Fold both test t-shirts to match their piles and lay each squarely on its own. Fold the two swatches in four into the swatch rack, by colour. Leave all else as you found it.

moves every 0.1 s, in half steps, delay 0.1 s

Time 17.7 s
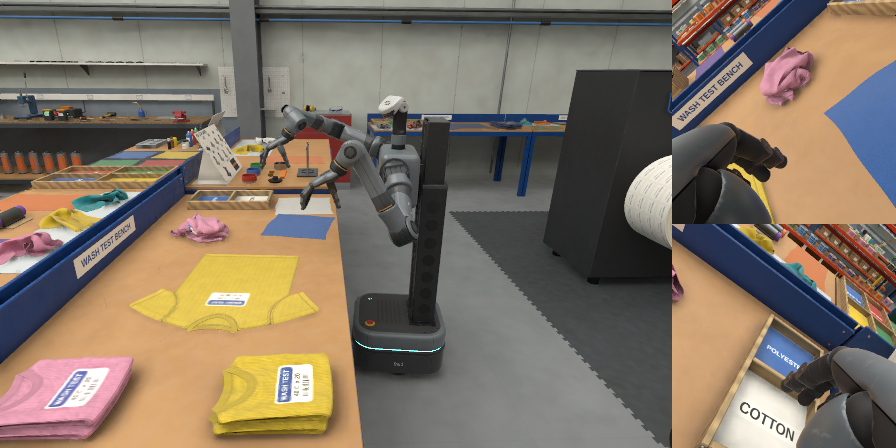C520 R433599714499600501400499507096t517487622i529606624m506607625r482607621e500568790 L490608598500600500600500492096t517513622i529394623m506393625r482393621e564634598

hold
E510498
E535494
E569488
E597483
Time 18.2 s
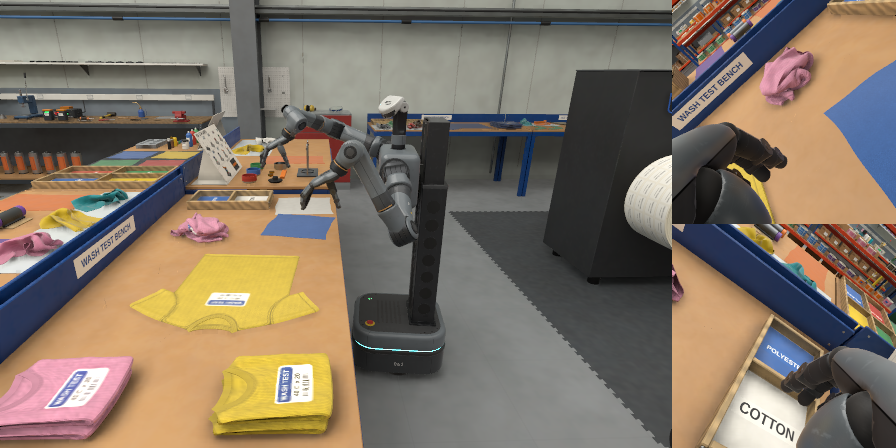C520 R433599714499600501400499507096t517487622i529606624m506607625r482607621e500568790 L490608598500600500600500492096t517513622i529394623m506393625r482393621e564634598

E609481
E602482
E574487
hold
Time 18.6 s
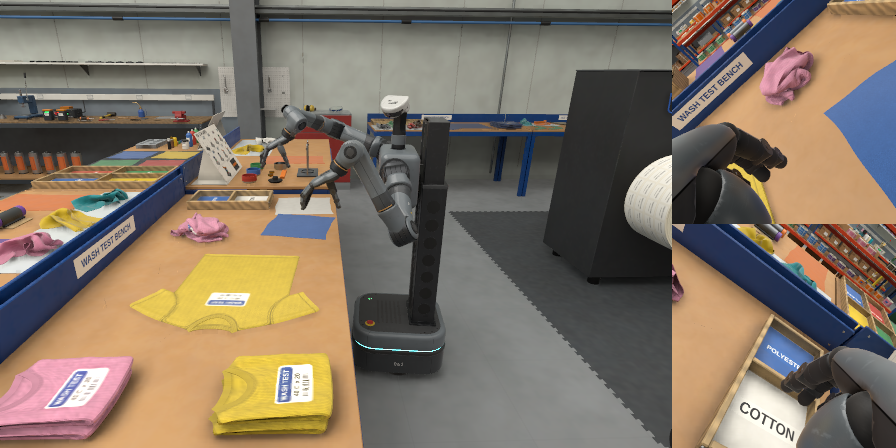C520 R433599714499600501400499507096t517487622i529606624m506607625r482607621e500568790 L490608598500600500600500492096t517513622i529394623m506393625r482393621e564634598

hold
hold
hold
hold
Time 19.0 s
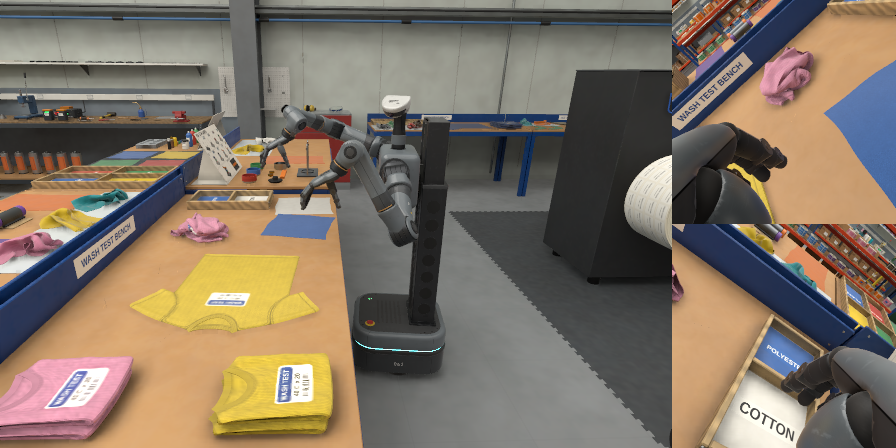C520 R433599714499600501400499507096t517487622i529606624m506607625r482607621e500568790 L490608598500600500600500492096t517513622i529394623m506393625r482393621e564634598

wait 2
R500496500 L500496500
R500488500e500488500 L500488500e500488500
R500476500e500476500 L500476500e501476502
R501466502e500464500 L501466502e501466502
R501456502e500458500 L501456502e499458498
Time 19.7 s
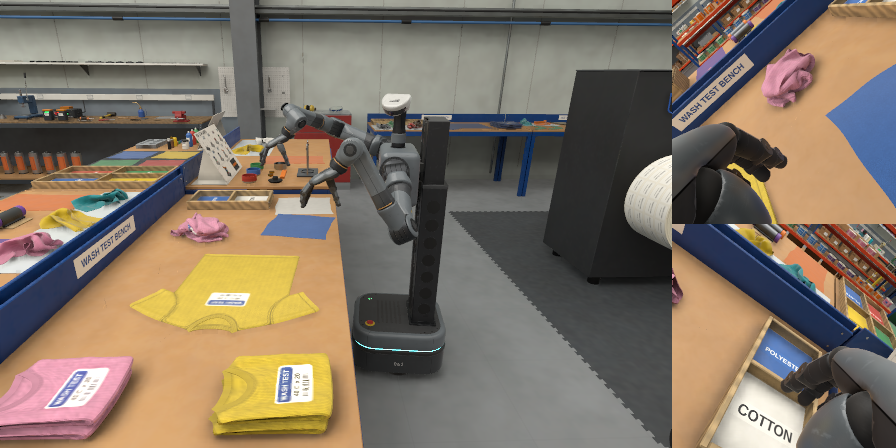C520 R433596714499600501400499507096t517487622i529606624m506607625r482607621e500566790 L490606598500600500600500492096t517513622i529394623m506393625r482393621e563632598

R500446500e501454497 L500446500e495450496
R500448500e501454497 L500446500e496450498
R500456500e500456500 L502456499e500456500
R500460500e500458500 L502460499e503460501
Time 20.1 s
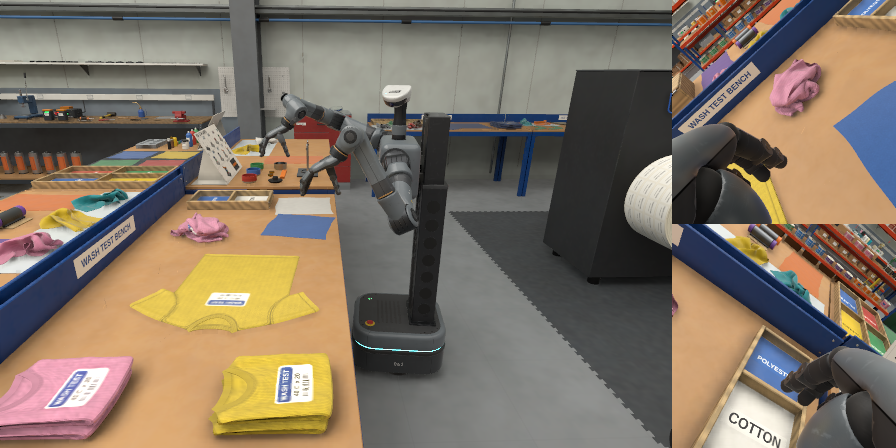C520 R433585714500600501400499507096t517487622i529606624m506607625r482607621e501556790 L490595598500600500600500492096t517513622i529394623m506393625r482393621e563621598

R500458500e500458500 L500458500e500458500
R500456500e500458500 L500458500e500458500
R500458500e500458500 L501458502e500458500
R500458500e500458500 L501458502e500458500
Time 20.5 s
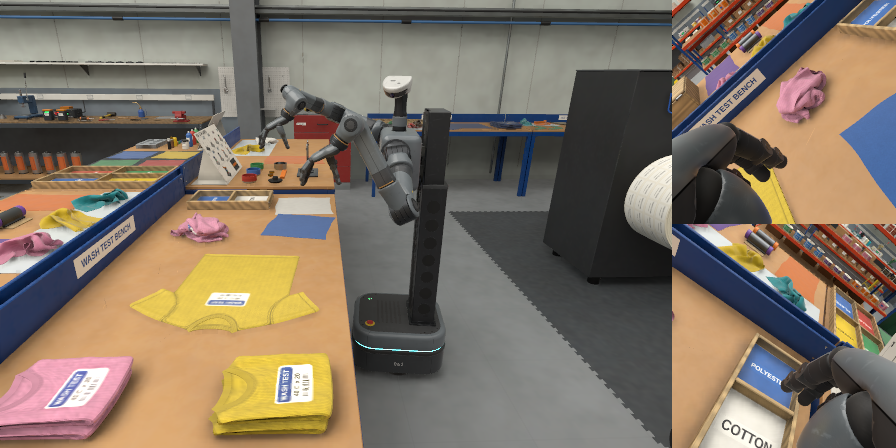C520 R433576714500600501400499507096t517487622i529606624m506607625r482607621e501547790 L490586598500600500600500492096t517513622i529394623m506393625r482393621e563612598

R501456502e500458500 L500456500e500458500
R501458502e500458500 L500460500e500458500
R500460500e500458500 L500460500e500460500
R500460500e500460500 L500460500e500460500
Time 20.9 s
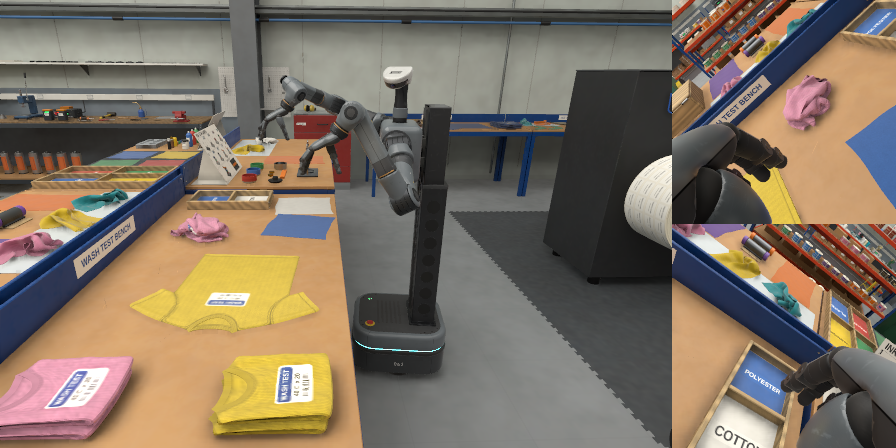C520 R433567714500600501400499507096t517487622i529606624m506607625r482607621e501537790 L490577598500600500600500492096t517513622i529394623m506393625r482393621e563603598

R500460500e500460500 L500460500e500460500
R500464500e500462500 L500464500e501462502
R500472500e499464503 L501470502e505468504
R500484500e499476503 L501482502e505478504
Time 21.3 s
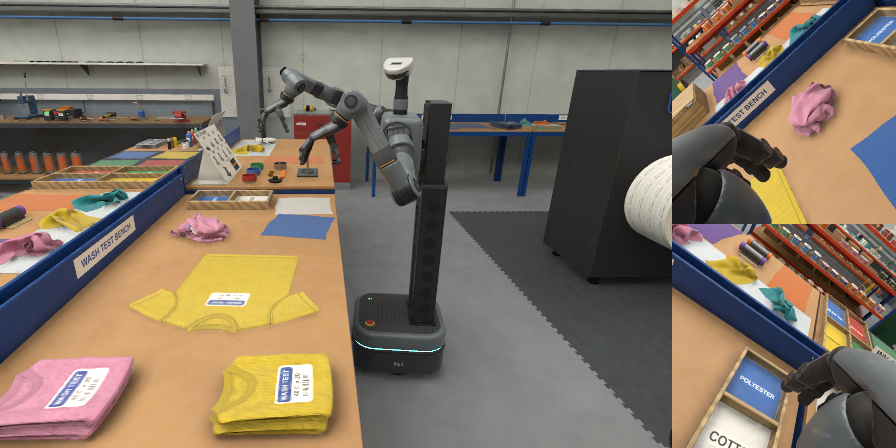C520 R433558714499600501400499507096t517487622i529606624m506607625r482607621e501529790 L490568598500600500600500492096t517513622i529394623m506393625r482393621e563595598

R501494502
hold
hold
hold
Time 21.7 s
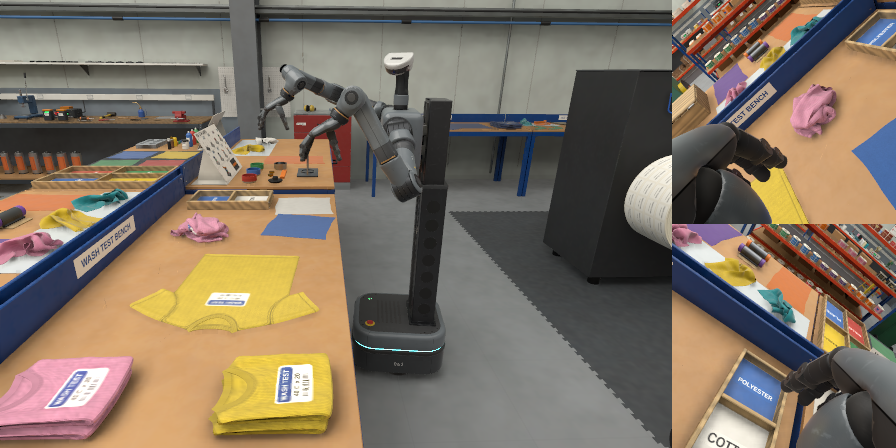C520 R433556714499600501400499507096t517487622i529606624m506607625r482607621e500526790 L491566598500600500600500492096t517513622i529394623m506393625r482393621e564592599

L500498500
B500500501
B500500505
B500500511
B500500519
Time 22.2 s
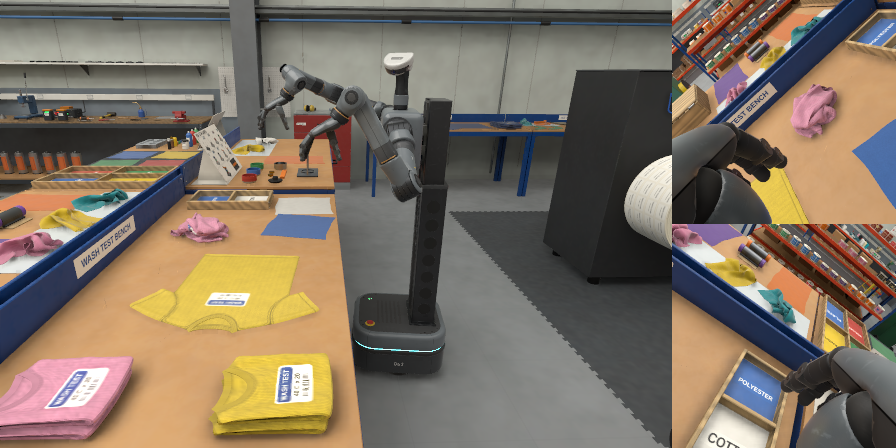C520 R433556714499600501400499507096t517487622i529606623m506607625r482607621e500526790 L491566597500600500600500492096t517513622i529394623m506393625r482393621e564592598

B500500526
R501498497 L503500498 B500500532
R501498497 B500500538
R501500497 B500500543
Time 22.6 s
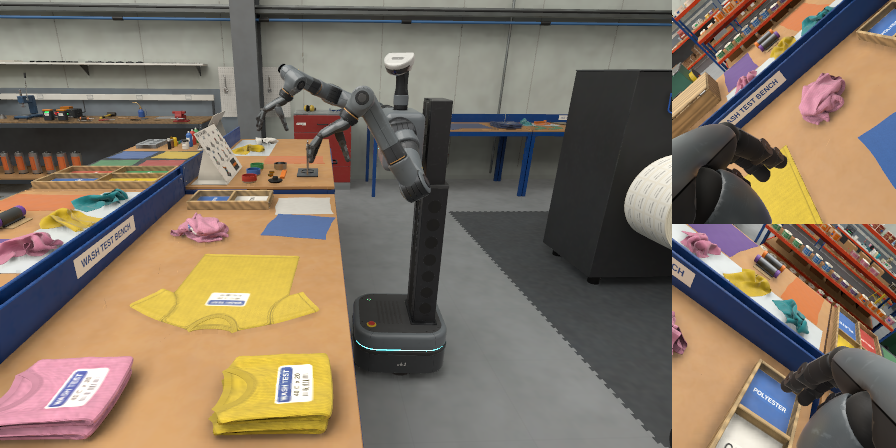C520 R433556703499600501400499500096t517487622i529606624m506607625r482607621e495526783 L500566591500600500600500499096t517513622i529394623m506393625r482393621e573592597

B500500548
B500500554
L502498499 B500500559
R502498499 B500500564
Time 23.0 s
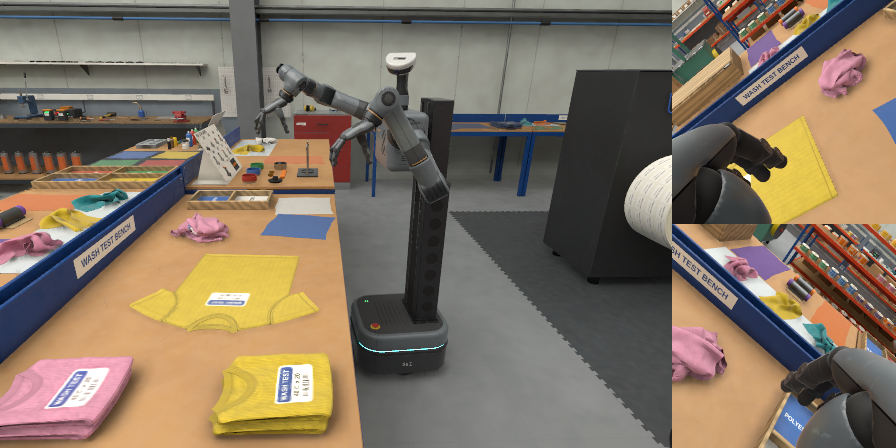C520 R437556681499600501401499486096t517487622i529606623m506607625r482607621e487526770 L519566580500600500599500513096t517513622i529394623m506393625r482393621e590592597

L502500499 B500500568
L502500499 B500500573
R502500500 B500500576
B500500579
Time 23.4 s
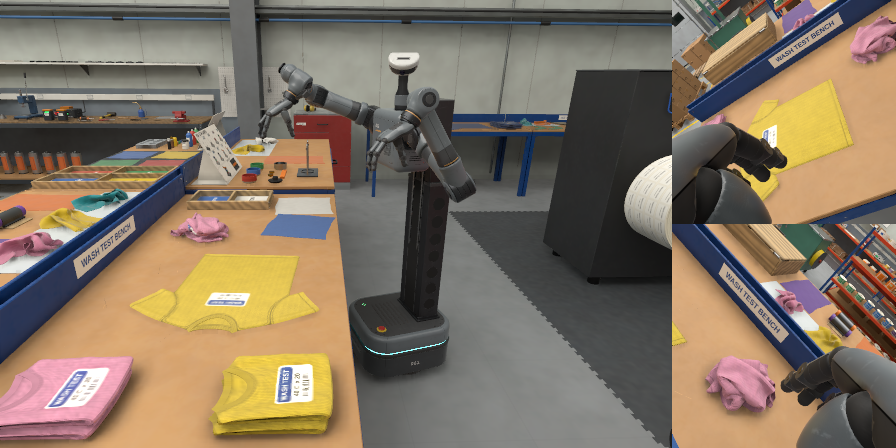C520 R447556652499600501406500466096t517487622i529606624m506607625r482607621e478526749 L548566570500600500594500533096t517513622i529394623m506393625r482393621e614592600

B500500581
B500500583
B500500584
B500500586
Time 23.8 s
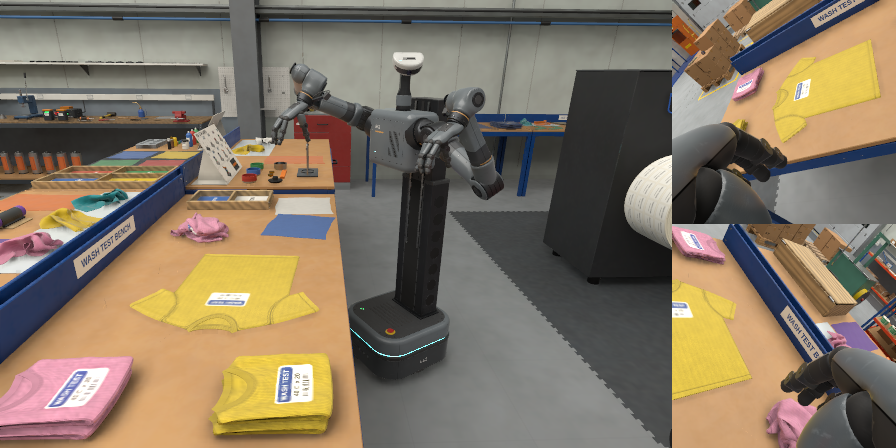C520 R467556621499600500417500444096t517487622i529606624m506607625r482607621e473526722 L584566565500600500584500555096t517513622i529394623m506393625r482393621e641592611

R502498500 B500500586
B500500587
B500500585
B500500584
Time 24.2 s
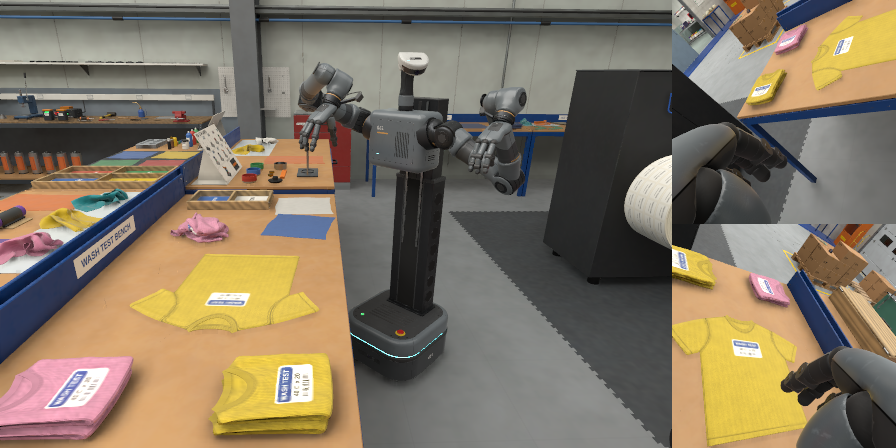C520 R495556594499600500434500425096t517487622i529606623m506607625r482607621e476526693 L623566570500600500567500574096t517513622i529394623m506393625r482393621e666592629

B500500582
B500500580
B500500577
B500500574
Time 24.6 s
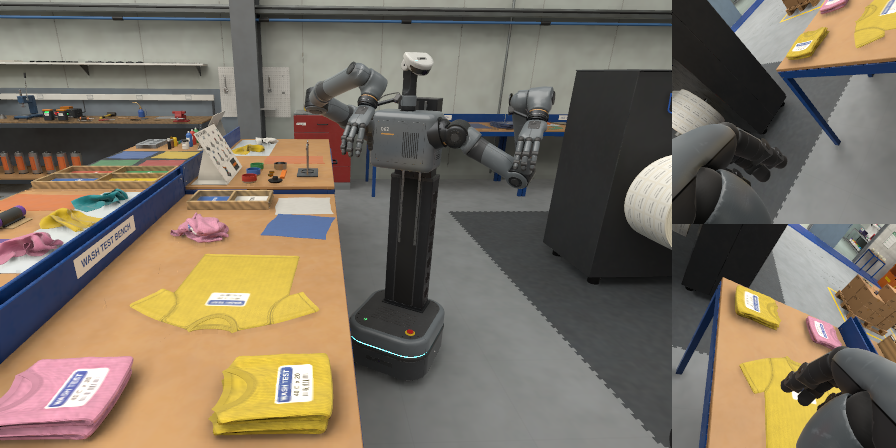C520 R528556576499600500454500411096t517487622i529606624m506607625r482607621e485526668 L658566584500600500547500588096t517513622i529394623m506393625r482393621e685592651

B500500570
R497500500 B500500565
B500500560
B500500556
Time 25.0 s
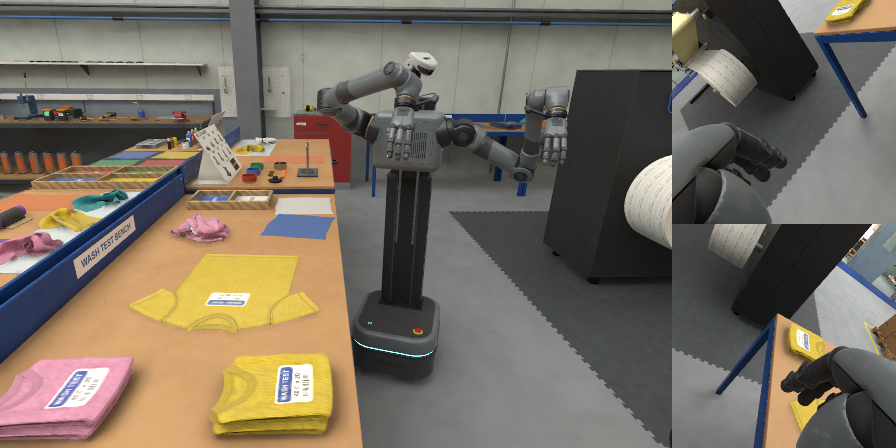C520 R559556567499600500474499403096t517487622i529606623m506607625r482607621e497526648 L684566602500600500527500596096t517513622i529394623m506393625r482393621e697592674

B500500551
R498500501 B500500545
L497500500 B500500540
B500500534
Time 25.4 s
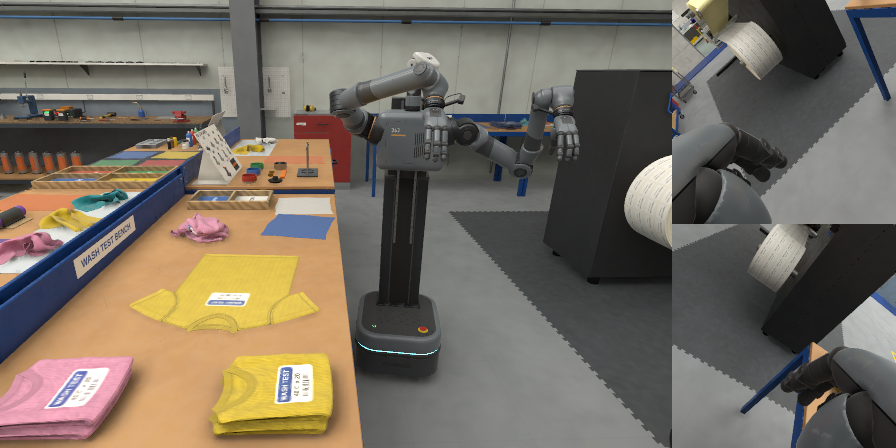C520 R583556565499600500490499401096t517487622i529606623m506607625r482607621e509526635 L701566619500600500511500599096t517513622i529394623m506393625r482393621e702592692

B500500527
R497500499 B500500520
L499498498 B500500513
R496500500 L498498497 B500500507
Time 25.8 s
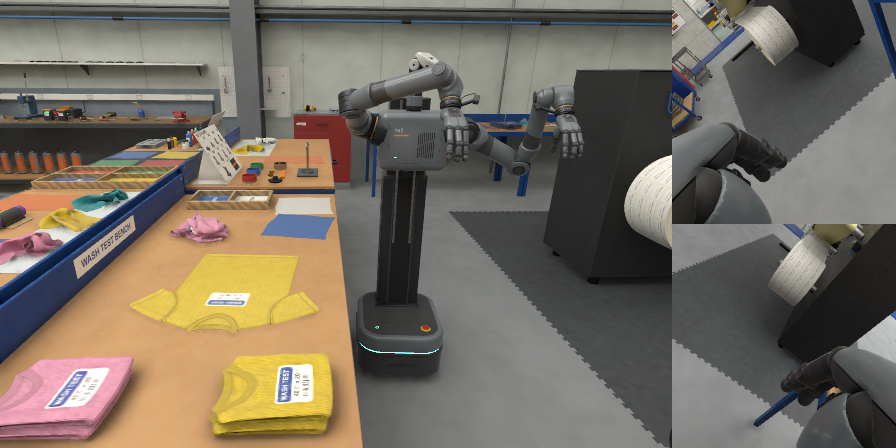C520 R596556565499600499498499400096t517487622i529606623m506607625r482607621e516526629 L709566630500600500503500600096t517513622i529394623m506393625r482393621e703592702

B501500502
B505500500
B512500499
B518500499
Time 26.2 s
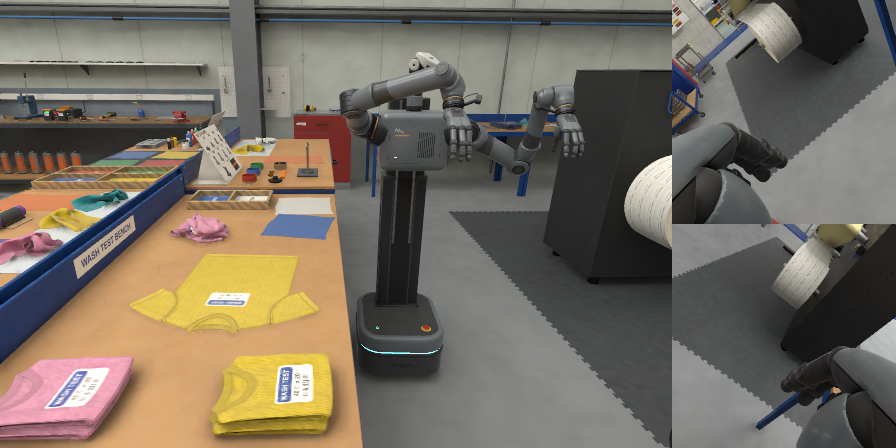C520 R597556565499600499500499400096t517487622i529606623m506607625r482607621e517526627 L709566630500600499501501600096t517513622i529394623m506393625r482393621e704592703

B524500500
L500502496 B530500500
B535500500
B541500500
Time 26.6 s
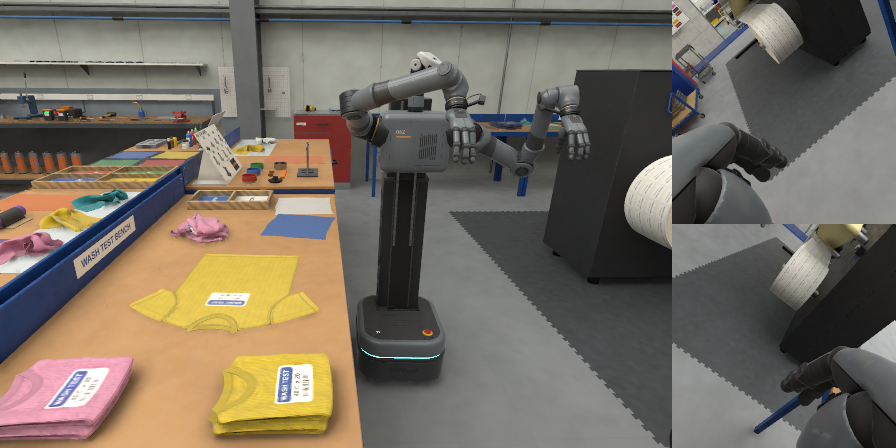C520 R597556555499600499499499400096t517487622i529606623m506607625r482607621e517526617 L709566620500600499501501600096t517513622i529394623m506393625r482393621e704592693

B546500500
B550500500
B555500500
B560500500
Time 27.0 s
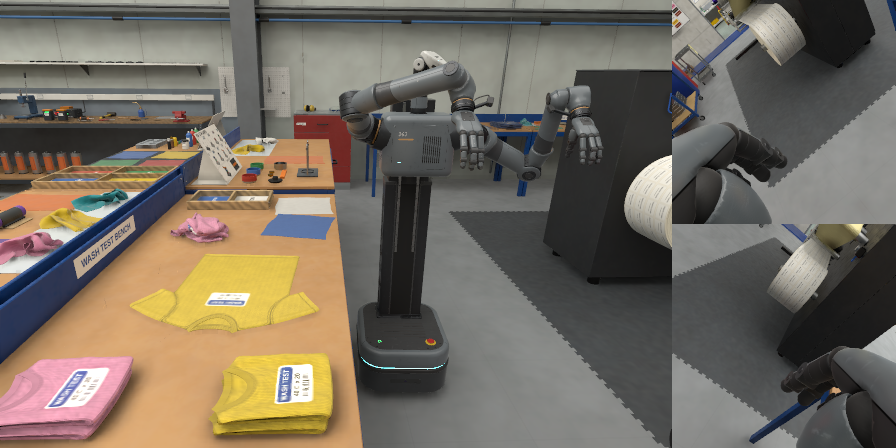C520 R597556535499600499499499400096t517487622i529606624m506607625r482607621e517526598 L709566601500600500501500600096t517513622i529394623m506393625r482393621e704592674

B563500500
B565500500
B568500500
B570500500
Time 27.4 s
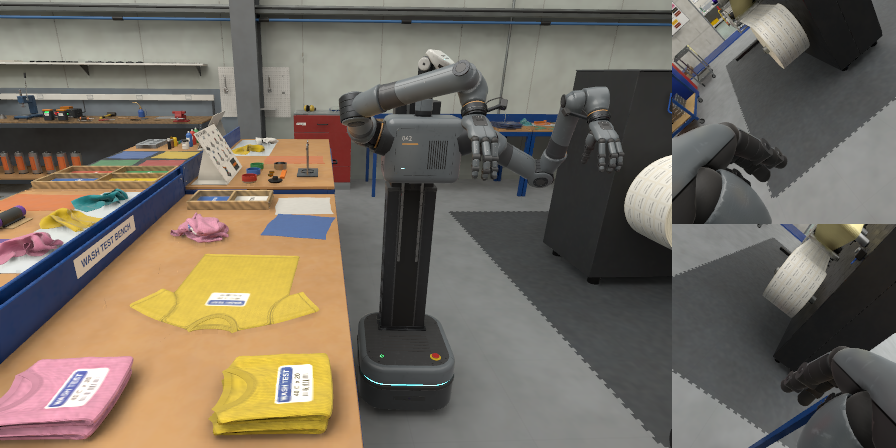C520 R597556508499600499499499400096t517487622i529606623m506607625r482607621e517526570 L709566574500600500501500600096t517513622i529394623m506393625r482393621e703592646

B572500500
B573500500
B573500499
B574500499
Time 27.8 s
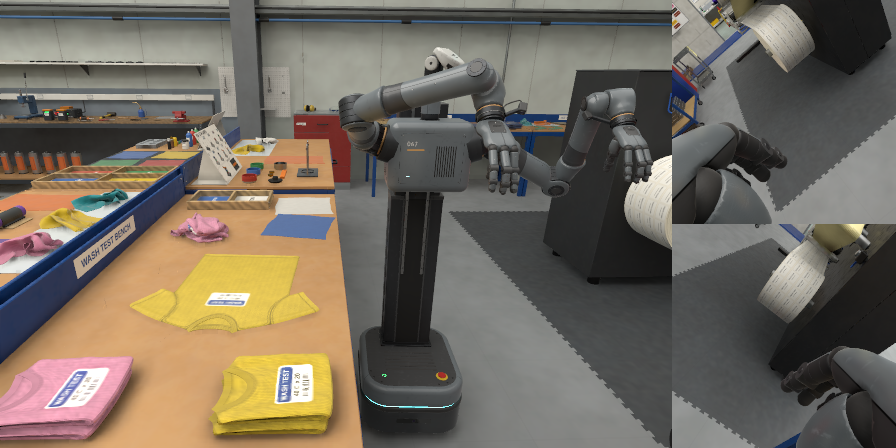C520 R596556477499600499499499400096t517487622i529606624m506607625r482607621e516526539 L709566542500600500501500600096t517513622i529394623m506393625r482393621e703592615

R500498500 B573500500
B572500500
B570500500
B568500500
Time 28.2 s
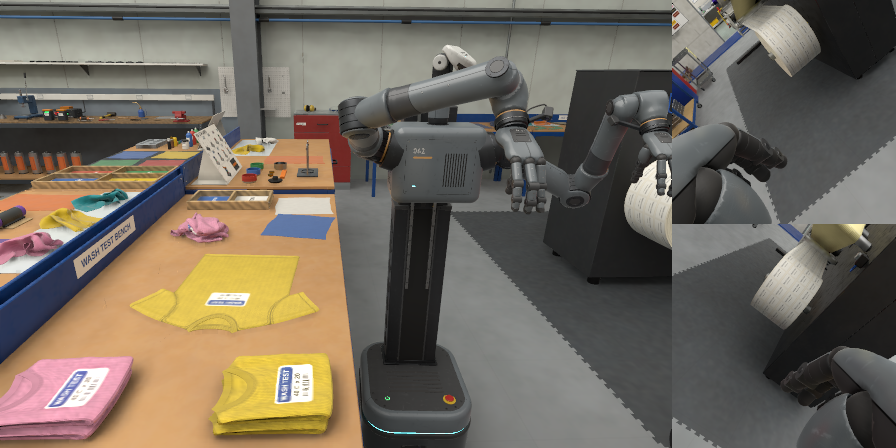C520 R596556441499600500499500400096t517487622i529606623m506607625r482607621e516526500 L708566506500600500502500600096t517513622i529394623m506393625r482393621e703592576

B567500500
B563500500
B559500500
B556500500
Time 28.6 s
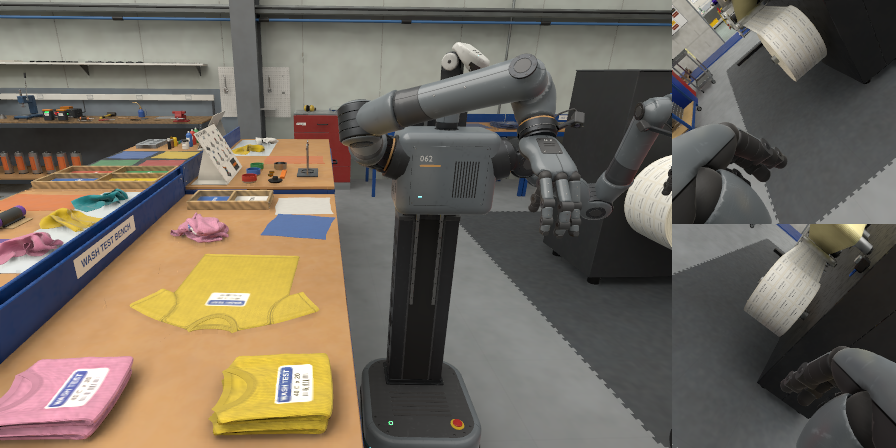C520 R596556416499600500499500400096t517487622i529606623m506607625r482607621e516526478 L708566481500600500502500600096t517513622i529394623m506393625r482393621e703592554

B551500500
B547500500
B542500500
B537500500
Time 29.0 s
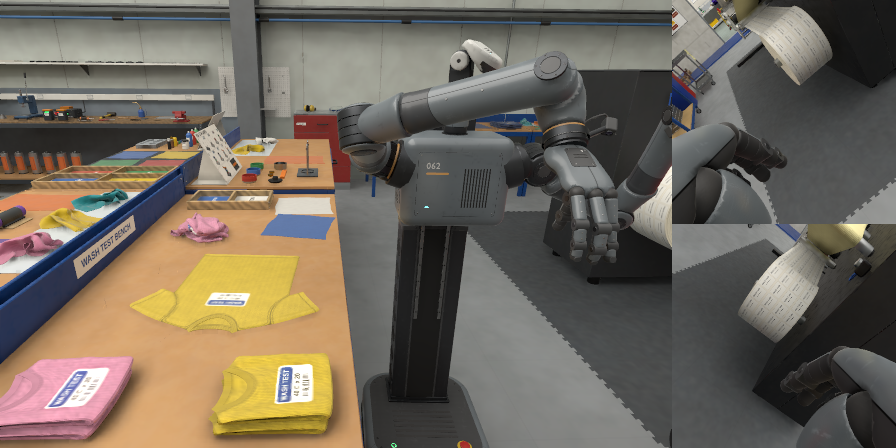C520 R595556393499600500499500400096t517487622i529606623m506607625r482607621e516526456 L708566458500600500502500600096t517513622i529394623m506393625r482393621e702592532

B531500500
B525500500
B519500500
B513500500
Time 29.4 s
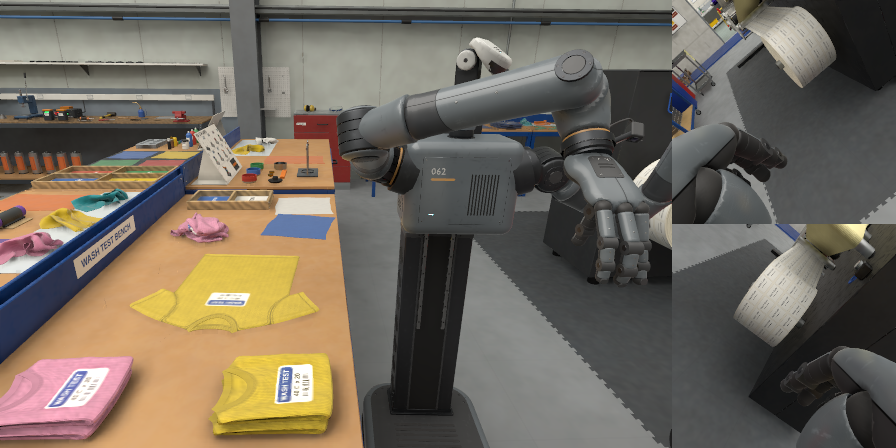C520 R595556379499600500499500400096t517487622i529606623m506607625r482607621e515526442 L708566444500600500502500600096t517513622i529394623m506393625r482393621e702592517

B507500500
B502500499
B500500494
B500500486
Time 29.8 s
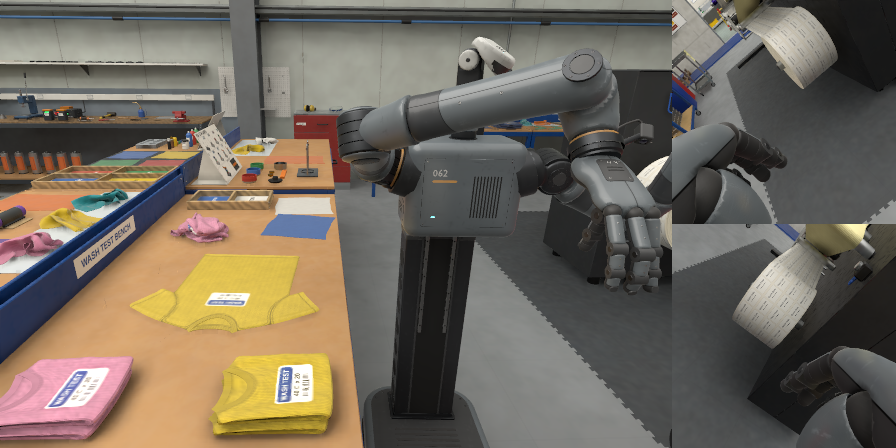C520 R595556375499600500499500400096t517487622i529606624m506607625r482607621e515526438 L708566440500600500502500600096t517513622i529394623m506393625r482393621e702592514

B500500478
R496502498 B500500471
L496500498 B500500464
R496500501 B500500458
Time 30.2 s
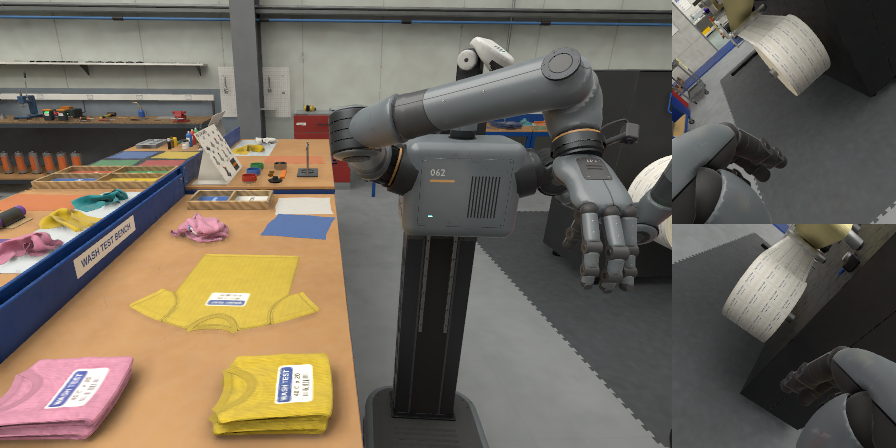C520 R587556375499600499494499400096t517487622i529606624m506607625r482607621e510526442 L703566434500600500507500600096t517513622i529394623m506393625r482393621e701592507

B500500453
B500500447
L499500498 B500500442
B500500437
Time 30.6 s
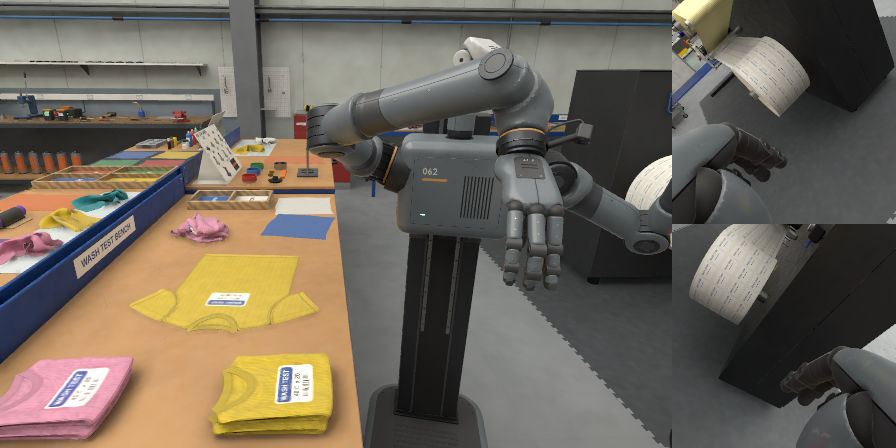C520 R565556376499600500480499402096t517487622i529606623m506607625r482607621e499526453 L688566418500600500521500598096t517513622i529394623m506393625r482393621e697592490

L497498500 B500500432
L497498500 B500500428
R497498503 B500500424
B500500421
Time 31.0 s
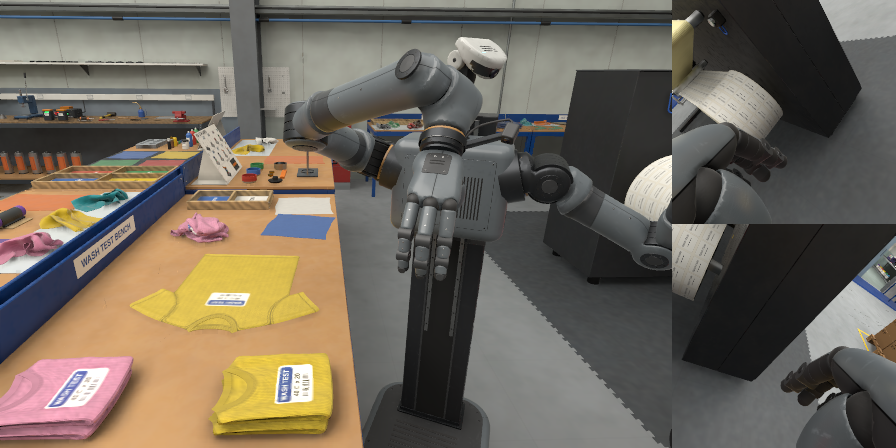C520 R535556383499600500461499408096t517487622i529606623m506607625r482607621e486526471 L664566399500600500540500591096t517513622i529394623m506393625r482393621e688592468

B500500418
B500500416
B500500415
B500500415
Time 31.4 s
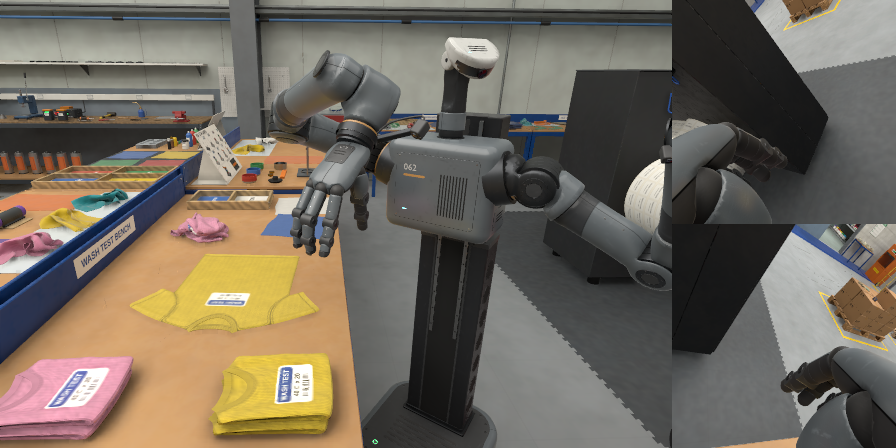C520 R502556399499600500439499420096t517487622i529606623m506607625r482607621e475526497 L631566383500600500561500579096t517513622i529394623m506393625r482393621e671592445

B500500414
B500500415
B500500416
B500500418
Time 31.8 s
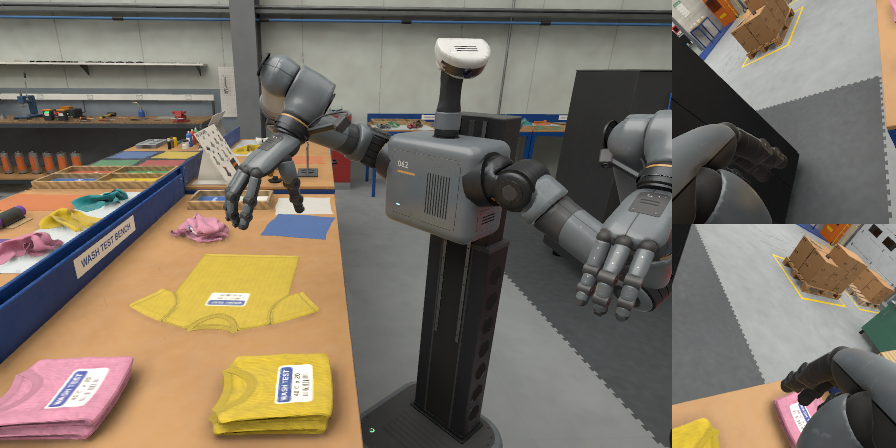C520 R472556423499600500421500438096t517487622i529606623m506607625r482607621e471526525 L593566375500600500579500561096t517513622i529394623m506393625r482393621e647592425

R500500500 B500500420
B500500424
B500499429
B500499432
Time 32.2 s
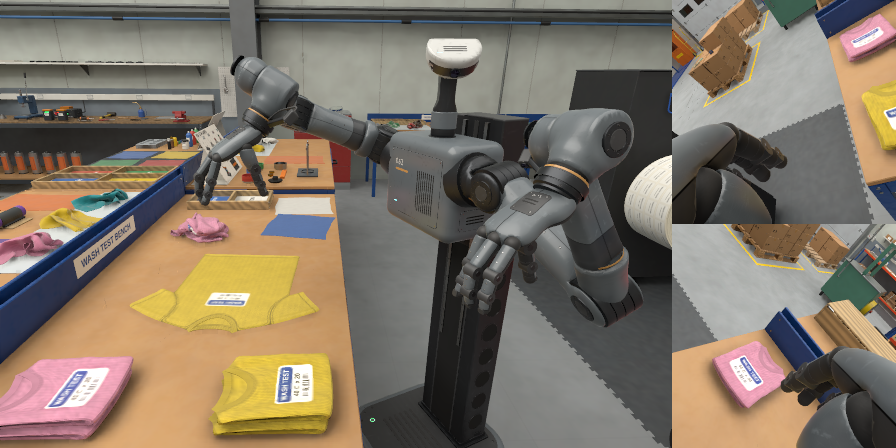C520 R450556453499600501409500459096t517487622i529606624m506607625r482607621e474526551 L556566377500600500592500540096t517513622i529394623m506393625r482393621e621592413

B500499436
B500499442
B500499448
L502500499 B500499454
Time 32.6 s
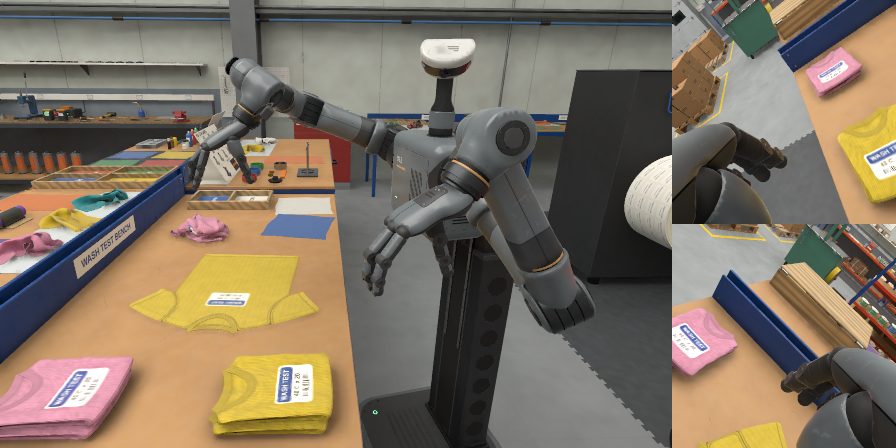C520 R438556480499600501403499477096t517487622i529606624m506607625r482607621e481526572 L528566386500600500598500522096t517513622i529394623m506393625r482393621e598592408

R503498497 B500499459
B500499465
L502500499 B500499473
R500500500 B500499480
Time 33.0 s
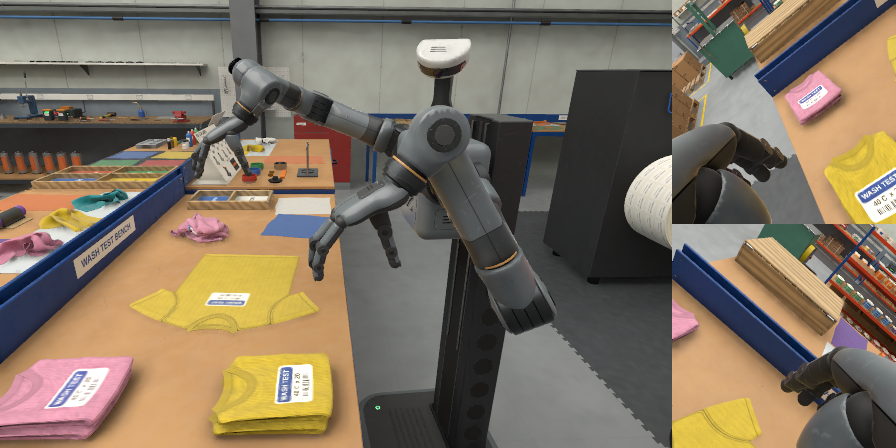C520 R434556498499600501401499490096t517487622i529606623m506607625r482607621e487526585 L510566394500600500600500509096t517513622i529394623m506393625r482393621e583592407

B500499487
R501500497 L504500498 B499499493
hold
hold
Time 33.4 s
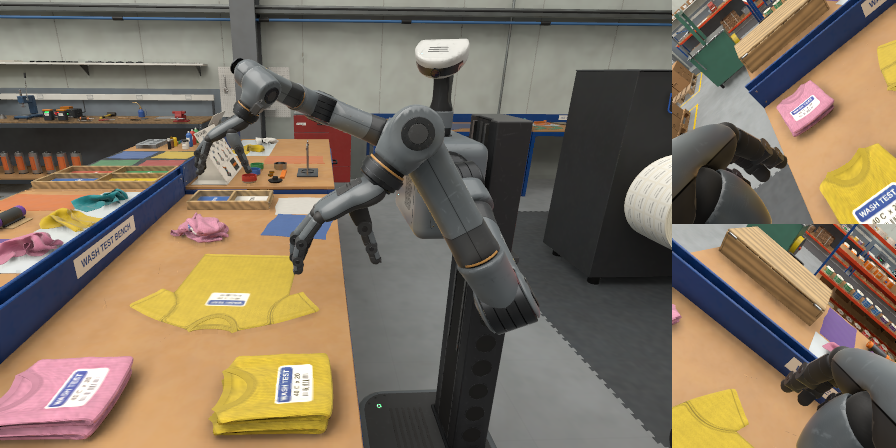C520 R433556505499600501400500494096t517487622i529606623m506607625r482607621e490526589 L505566397500600500600500505096t517513622i529394623m506393625r482393621e578592407

hold
hold
B500500500
E489504
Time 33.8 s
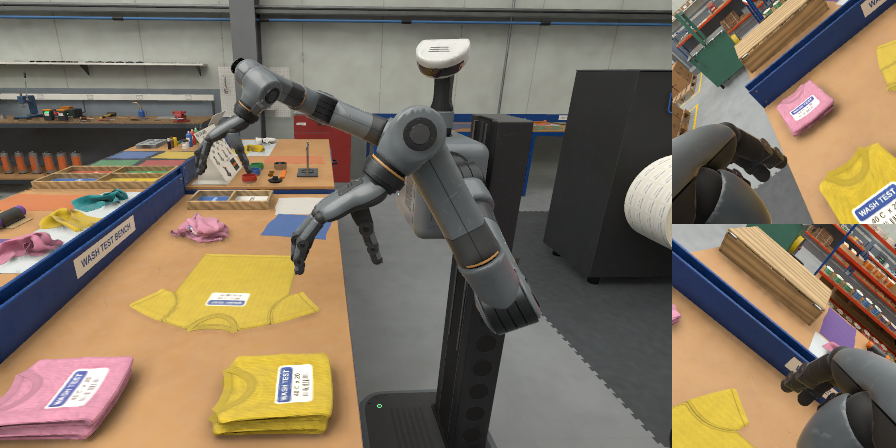C520 R433556505499600501400499494096t517487622i529606623m506607625r482607621e490526589 L505566397500600500600500505096t517513622i529394623m506393625r482393621e578592407

E463512
E428524
E397534
E378541
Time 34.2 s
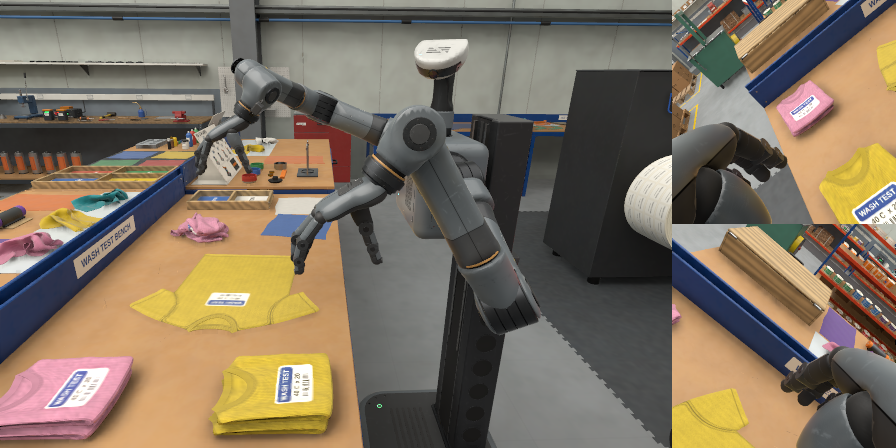C520 R433556505499600501400499494096t517487622i529606623m506607625r482607621e490526589 L505566397500600500600500505096t517513622i529394623m506393625r482393621e578592407

E377541
E393536
E425525
hold
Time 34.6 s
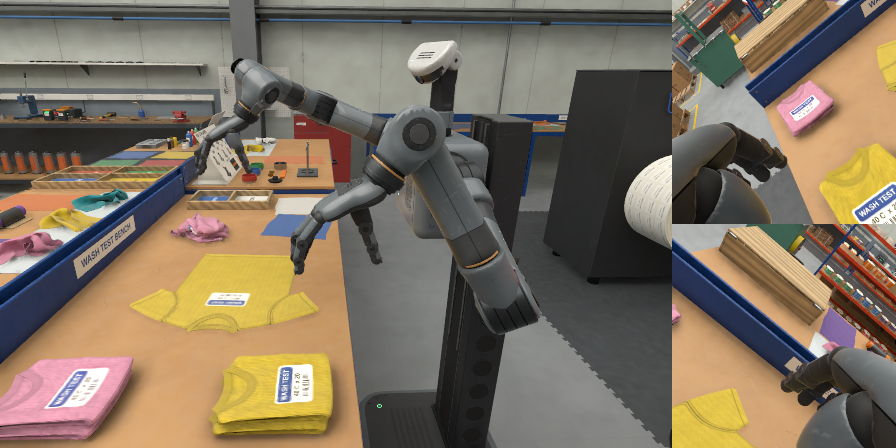C520 R433556505499600501400499494096t517487622i529606624m506607625r482607621e490526589 L505566397500600500600500505096t517513622i529394623m506393625r482393621e578592407

hold
hold
hold
hold
